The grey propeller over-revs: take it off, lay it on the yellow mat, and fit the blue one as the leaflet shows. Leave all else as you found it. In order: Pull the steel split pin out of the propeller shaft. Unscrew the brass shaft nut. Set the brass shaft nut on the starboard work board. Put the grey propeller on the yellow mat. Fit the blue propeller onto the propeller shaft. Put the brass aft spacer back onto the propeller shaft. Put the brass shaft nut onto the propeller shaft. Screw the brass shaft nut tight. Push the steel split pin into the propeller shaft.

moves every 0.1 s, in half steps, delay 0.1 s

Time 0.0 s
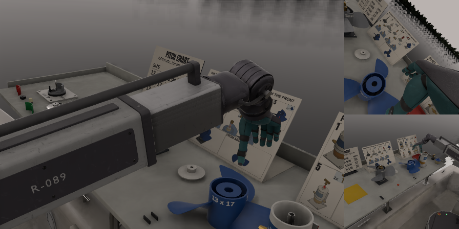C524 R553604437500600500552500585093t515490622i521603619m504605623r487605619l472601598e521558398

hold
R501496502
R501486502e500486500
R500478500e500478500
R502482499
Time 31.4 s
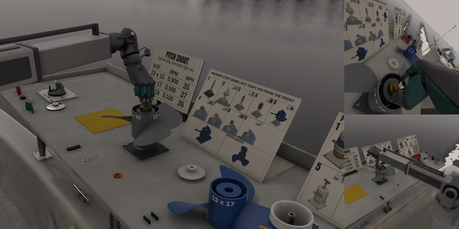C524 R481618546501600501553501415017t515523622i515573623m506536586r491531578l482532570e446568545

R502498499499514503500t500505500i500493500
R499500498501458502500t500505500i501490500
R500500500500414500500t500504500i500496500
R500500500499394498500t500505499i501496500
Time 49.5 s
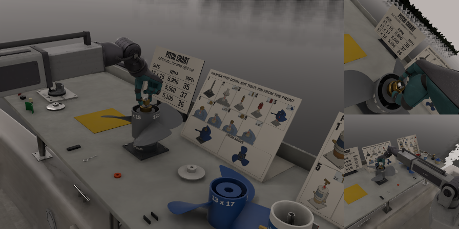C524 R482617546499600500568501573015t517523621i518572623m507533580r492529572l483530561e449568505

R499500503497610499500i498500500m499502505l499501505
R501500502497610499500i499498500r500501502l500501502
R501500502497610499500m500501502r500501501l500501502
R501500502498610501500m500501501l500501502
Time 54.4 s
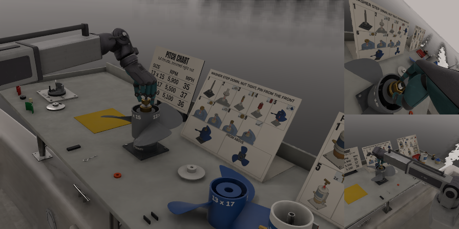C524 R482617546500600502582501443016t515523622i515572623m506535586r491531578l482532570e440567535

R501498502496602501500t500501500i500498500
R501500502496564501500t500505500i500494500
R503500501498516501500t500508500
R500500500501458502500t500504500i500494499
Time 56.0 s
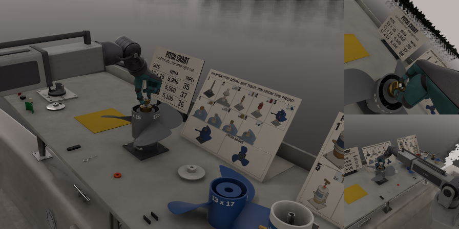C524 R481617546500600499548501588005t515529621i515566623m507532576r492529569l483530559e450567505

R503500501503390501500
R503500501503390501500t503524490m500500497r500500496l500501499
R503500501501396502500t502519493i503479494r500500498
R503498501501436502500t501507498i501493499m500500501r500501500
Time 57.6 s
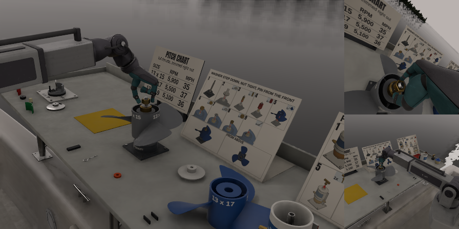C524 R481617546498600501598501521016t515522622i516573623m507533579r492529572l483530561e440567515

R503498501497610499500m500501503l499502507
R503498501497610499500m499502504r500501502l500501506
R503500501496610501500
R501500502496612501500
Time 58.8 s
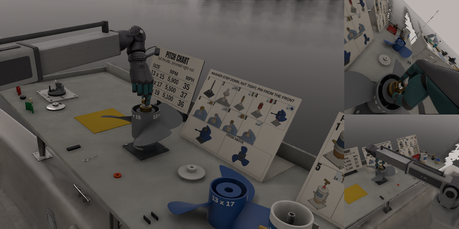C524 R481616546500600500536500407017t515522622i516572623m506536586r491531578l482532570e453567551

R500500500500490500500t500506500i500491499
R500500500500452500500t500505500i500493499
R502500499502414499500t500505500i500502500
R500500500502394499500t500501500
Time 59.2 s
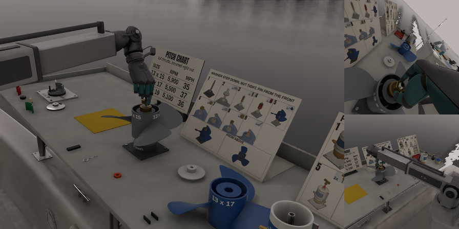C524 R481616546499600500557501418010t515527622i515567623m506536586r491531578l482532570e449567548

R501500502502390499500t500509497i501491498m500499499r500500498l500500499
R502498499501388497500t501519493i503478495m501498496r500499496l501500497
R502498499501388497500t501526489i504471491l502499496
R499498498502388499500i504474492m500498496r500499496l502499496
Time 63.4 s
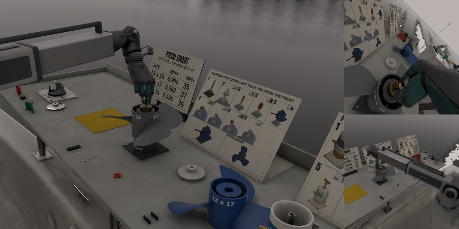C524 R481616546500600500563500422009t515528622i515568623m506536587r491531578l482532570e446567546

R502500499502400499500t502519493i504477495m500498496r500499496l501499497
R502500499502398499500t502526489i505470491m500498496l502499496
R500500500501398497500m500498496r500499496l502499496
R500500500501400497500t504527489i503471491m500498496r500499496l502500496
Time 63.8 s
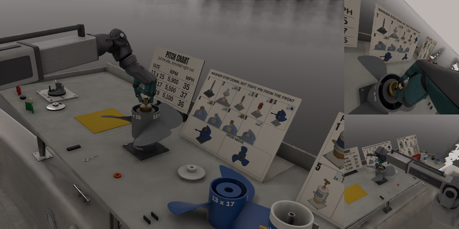C524 R481616546499600500599501486006t515529622i517566623m506535584r491531576l483531567e438567527

R501500502502398499500m500498496r500499496l501499496
R502500499503398501500t508527489i502472491m500499496r500499496l501499496
R501500497504398501500i505473491m500499496r500499496l500499496
R502500499504406501500t505527488m500499496r500499496
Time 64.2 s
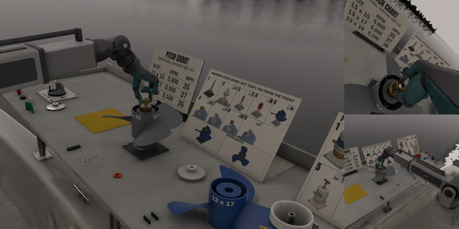C524 R481616546499600499582501558005t514529622i515565623m506532579r492529572l484530562e443567511

R500496500504442501500m500499496r500499496
R500492500503478501500m500499496r500500496l500501499
hold
Rm500500497r500500496l500501499
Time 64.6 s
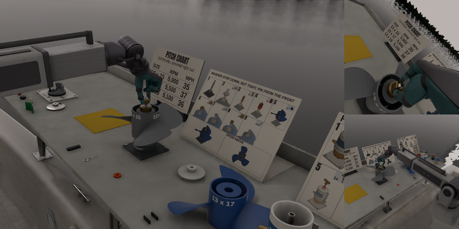C524 R481616546500600500548500587004t516530622i515566623m507531574r492528568l483530558e452567504

hold
hold
Rt503527488m500501498r500501497
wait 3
R500496500497498499500
R499498498
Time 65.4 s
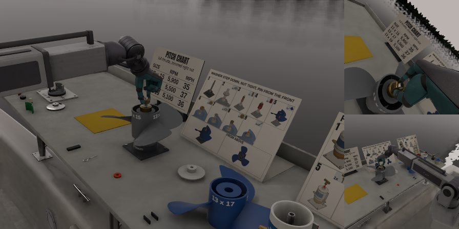C524 R481616546499600500548500588005t516530622i515566623m507532570r492529564l483531556e452567504

R501500497t502521492i503479494r500500499
Rt500507498i501492499
R502498499500508500500t500499500i500499500r499500500l500500499
R502500499500544500500t500499500i501500500r499500500l500500499
R500500500500580500500t500499500r500500499l500500501
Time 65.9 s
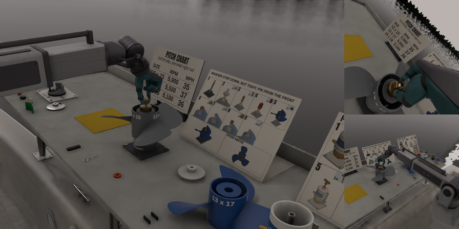C524 R481616546500600499550501587006t516529622i515567623m507532570r492529564l483531556e451567504

R498500501500598500500t500499500i500501500r501500500l500500501
R501500502499602498500t500497500i499502500
R501500502497602499500t500493500i499505500m500500504r500500503l500500502
R501500502497602499500t500493499i499506499m500500507r499501506l500500508
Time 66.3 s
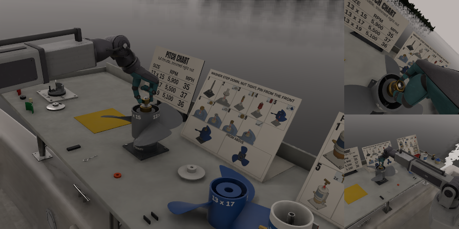C524 R481616546499600500592501538010t516526622i516570623m507532570r492529564l482531556e440567514

R503500501497602499500t500496499m500502511r499501509l500500510
R502500499497602499500t499500500i500501500m500502507l500501508
R500500500497602499500i500498500m500501504r500501506
R501500502497602499500t500502500m500501503l500502504
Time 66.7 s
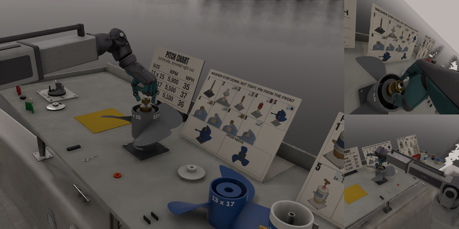C524 R481616545499600501594501465019t515521622i515575623m507534580r492530573l482531565e439567532

R501502502496602501500t500501500i500498500m500501503r500501503l500501502
R503502501496596501500m500501503l500501503
R503500501496560501500m499501503
R502500499m499501503l500500502
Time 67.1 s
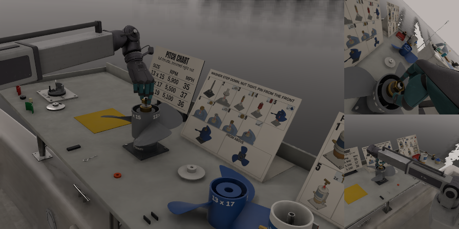C524 R481616546501600501546500411017t515522622i515573623m507535583r492531577l482532569e450567549

R499500498499504503500m500501503
Rm500501502
R503500501500500500500t500502500i500499500
Rt500505500i500496500
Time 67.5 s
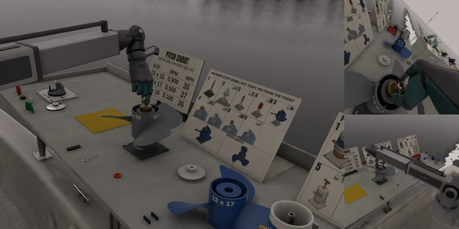C524 R481616545500600499536500407017t515522622i515573623m506536587r492531578l482532570e452567551

R501500502500490500500t500508500i500492500
R501500502500452500500t500504500i500495500
R500500500501412502500t500504500i500495500
R499500498500392500500t500504499i501494499
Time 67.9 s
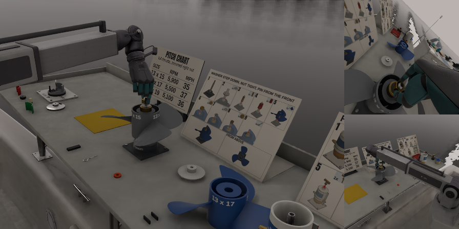C524 R481616546500600500550500413009t515528622i515568623m506536587r492531578l482532570e449567549

R499500498502386499500t501515495i503483497m500499496r500499496l501499497
R499500498502388499500t501524490i504474492m500498496l502499496
R500500500502388499500t502525489i505472491m500498496r500499496
R500500500502388499500t501526489i505471490m500498496r500499496l502500496
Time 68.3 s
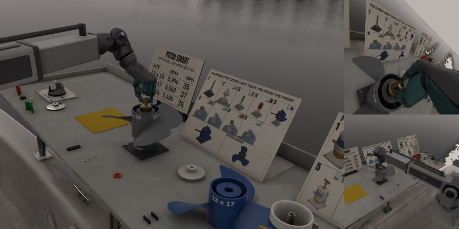C524 R481616546499600499597501477007t516529622i515567623m506535584r492530576l482532568e438567530

R500500500503386501500t503526490m501498496r500499496l501499496
R500500500503388501500t509525490i495473490m501499496r500499496l501499496
R501498497502398499500t511525490m500499496r500499496l501499496
R501496497504434499500m500499496r500499496l501500496
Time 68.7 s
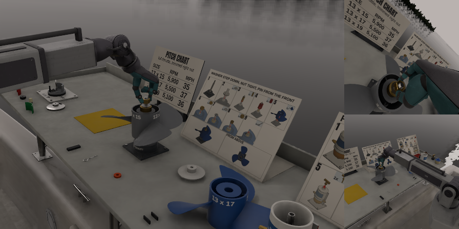C524 R481616546499600498583502556004t511530621i519566623m507533579r492529572l483531563e443567511

R502494499503474501500t509526489m500499496r500499496
R500494500m500499496r500499496l500500498
hold
Rm500500497r500500497l500501499
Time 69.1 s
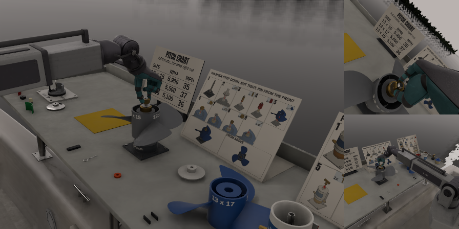C524 R482615546500600499562501578004t516530622i519566623m507532574r492528567l484530558e448567506

hold
hold
R498496501502500499500m500501498r500501498
hold
R499498503
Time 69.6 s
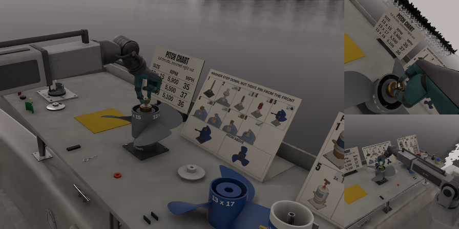C524 R481615546500600500562500578004t516530622i518566623m507532571r492528565l483531557e448567505

R499500503t506520492i501477493
R499500503501502502500t502507498i500493499
R498498501501510502500t500499500i500501500m500500501r500499500
R498500501500548500500
R498500501500588500500t500499500i500501500
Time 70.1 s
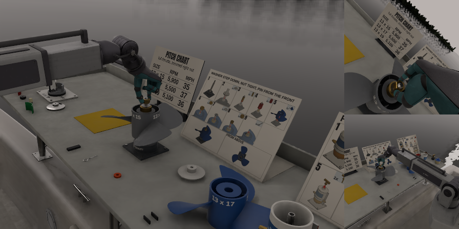C524 R481615546499600500568500573007t515528622i518568623m507533570r492528565l483531557e447567506

R501500502500608500500
R503500501497614499500t500497500i500502500r500501500
R503500501497614499500t501494500i500504500m500500505r500500503l500499504
R502500499497614499500t500495500i498505499m500502509l499500504
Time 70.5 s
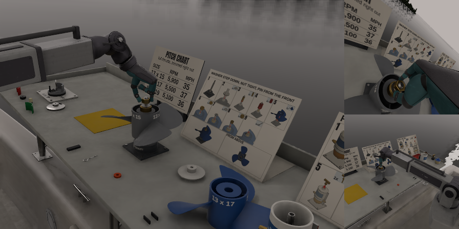C524 R481616546499600501600501503011t515526622i518571624m507533571r493528565l483531557e438567519

R502500499497612499500i497504499m500502509r499502506l499500509
R504500499496612501500i497501499m500503509r499501506l500500505
R504500501496614501500i499499500m499502507r499501505l500500506
R503500501496606501500i500498500m500501503r500501503l500500504
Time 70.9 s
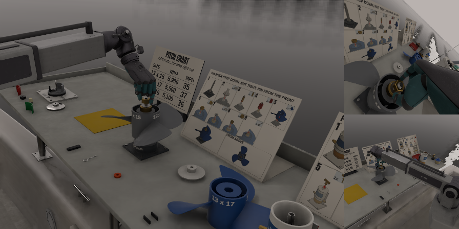C524 R481615545500600502570501428018t515522622i515574623m507535582r492529573l482531565e442566540

R503500501496564501500i500498500m500501502r500501503
R502500499496524501500m500501502l500501502
Rt500501500r499501502l501501502
hold
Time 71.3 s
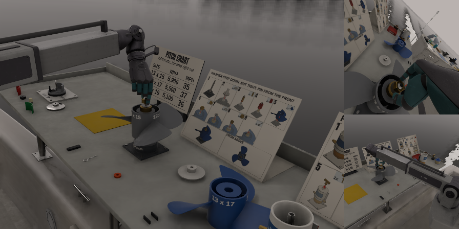C524 R481615546501600500536500407017t515522622i516572623m506536586r492530576l482531568e452567550

Rt500502500r500501501l500501502
Rt500505500i500496500
R503500501501492502500t500508500i500493500
R502500499503452501500t500504500
R500498500502412499500t500504500i500495500
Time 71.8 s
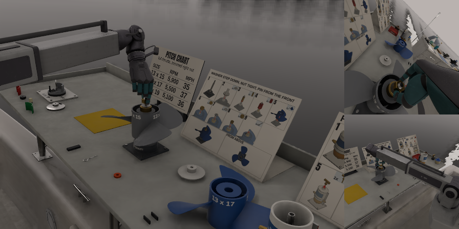C524 R481616546499600500543500410010t515528622i515568623m506537586r492532578l482532570e452567550

R499498498499392498500t500505498i501494499
R499500498499388498500t500516495i502484497m500498497r500499496l501500497
R499500498502388499500t501525490i504474493m500498496l502499496
R500498500502388499500t501526489i504473491m500498496r500499496
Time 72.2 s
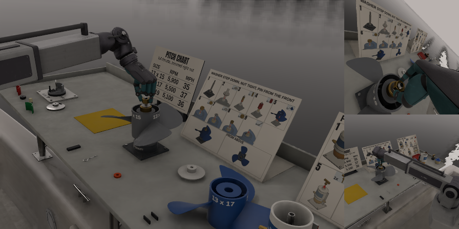C524 R481616546499600499594501467007t516529622i515567623m506536585r492531576l482532568e440567535

R502498499502388499500t502527489i505471491m500498496r500499496l502500496
R500498500504388499500m500498496r500499496l501499496
R500498500504388499500m500499496r500499496l501499496
R502498499504394499500m500499496r500499496l501499496
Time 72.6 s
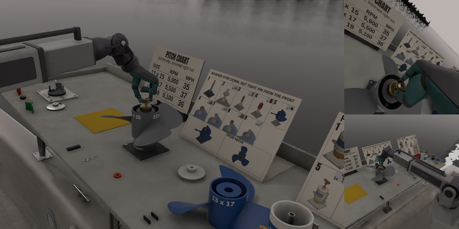C524 R481616546499600499588501548005t514530622i515566623m506533580r492530572l483531563e440567515

R502494499504436499500m500499496r500499496
R502492499503478501500m500499496r500499496l501500498
R500494500m500499496r500499496l500501498
R501498502m500499496r500500496
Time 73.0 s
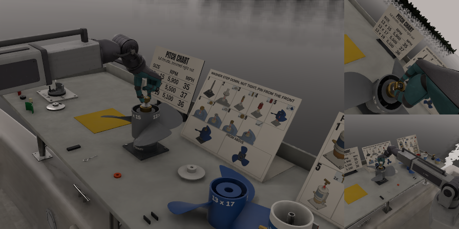C524 R481614546500600500563500578004t514530622i515566623m506532575r492529568l484530559e448566506

R503500501502500499500
Rt505526489m500500497r500500497l500500499
hold
hold
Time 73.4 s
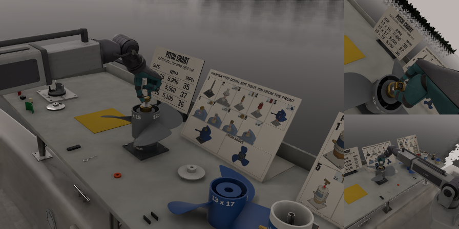C524 R481614546500600501563499578004t514530622i516566623m507532571r492528565l483531557e448566505

R500484500t504524490i504474492m500501499r499501498
R498468501t504523491i504476493
R500456500t504521492i503477494
R504450494i502478494
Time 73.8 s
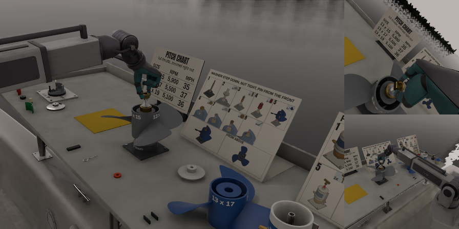C524 R481610546500600501563499578005t514530622i518566623m507533570r492529564l483531556e448563505

R511466458498496501500t504520493i501479494
R518486420500494500500i501481495
R521500400500494500500t504521493i502482496
R525504397500494500500i503483496
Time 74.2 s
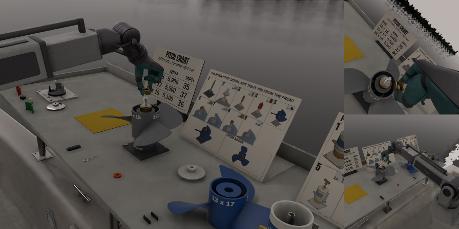C524 R484604534500600501561499580006t515528622i515564622m507533570r492529564l483531556e449557497

R526506396498492501500t503521493i502484496
R526506396498492501500
R526504394498494501500
R526506396499494503500
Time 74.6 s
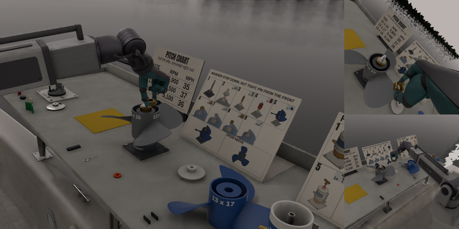C524 R489605511500600501556499583006t515528622i515564623m507533570r492529564l483531556e454558477

R526516401500492500500
R525532411500492500500
R520556432498496501500
R515576451498498501500
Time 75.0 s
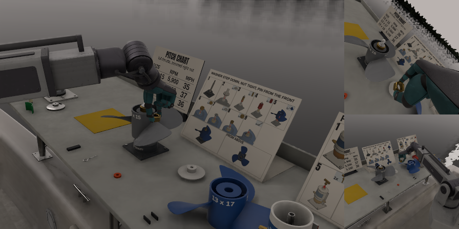C524 R494610491500600501552499586006t515528622i515564623m507533570r492529564l483531556e459562459

R508590474
R501598491
R498604501
R499606503
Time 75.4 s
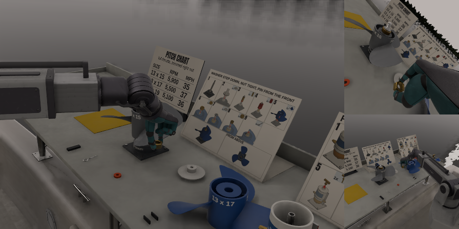C524 R495630485500600501551499586006t516528622i515564623m507533570r492529564l483531556e460577453

R499604504
R500600506
R499582504
R497562503
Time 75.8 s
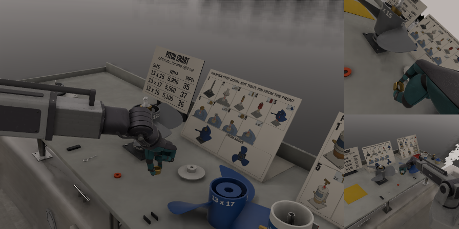C524 R495653486500600501551500586006t516528622i515564623m507533570r492529564l483531556e461596453

R499540503
R501526502
R500522500
R500520500
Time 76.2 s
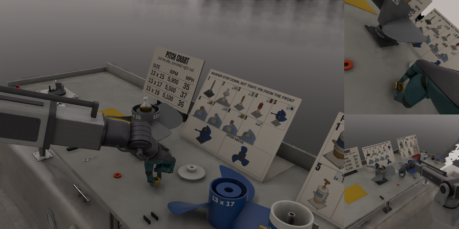C524 R495661486500600501551500586006t516528622i515564623m507533570r492529564l483531556e461604454

R500512500
hold
hold
Rt502516495i502488497r500500499
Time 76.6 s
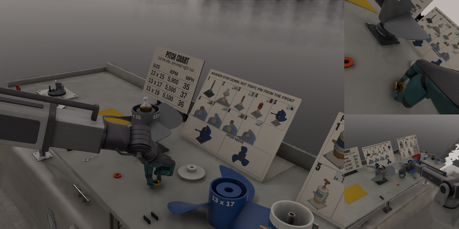C524 R495663486500600501551500586006t516528622i515564623m507533570r492529564l483531556e461606453

Rt501505499i501496500
Rt500499500i500499500r499500500
Ri500499500r499500500
Rt500498500i500499500r500500499
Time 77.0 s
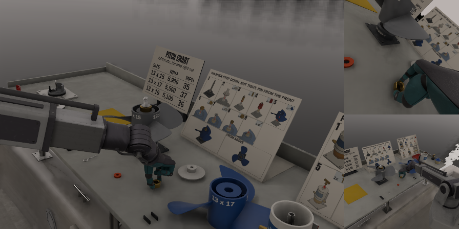C524 R495663486500600501551500586007t516528622i515567623m507533570r492529564l483531556e461606453

R501502502t500498500i499500500r500500499
Rt500496500i499502500
Rt500492500i500507500m500500504r500500503l500500503
Rt500488500i500511500m500501506l500501509
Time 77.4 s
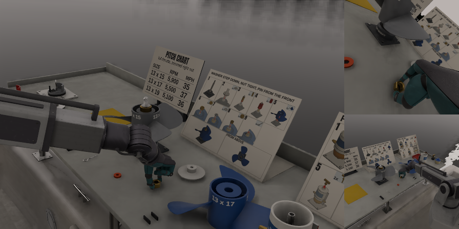C524 R495663486500600501551500586010t515526622i515568623m507533570r492529564l483531556e461606454

Rt500489500i500508500m500502511r500501509l500500507
Rt500491500i500503500m500502507l500501509
Rm500503505l500501506
Rm500501505r500501503l500502505
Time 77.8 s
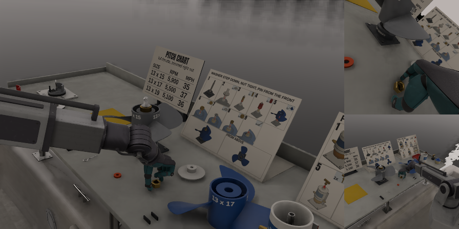C524 R495663486500600501551500586026t515515621i515577623m507535581r492530574l482531566e461607454

Rt499499501m499501506r499501503l500501502
Rt499500501l500501502
Rt499501501r500501502
Rt499502500l501500502
R501498502
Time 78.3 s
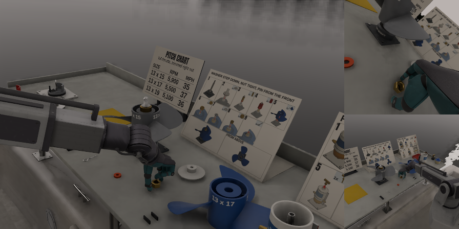C524 R495663486500600500551500586026t515515622i515576623m506536587r491531578l481532570e461606454

R501476502t499502500
R501450502t500503500
R500426500
R498412501
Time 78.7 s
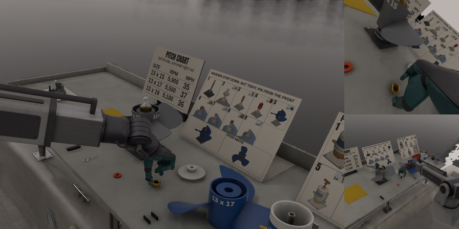C524 R495656486500600501551500586024t515517622i515576623m506536587r492531578l482532571e460602453

R500400500
R504396501
R504398501
R501398504
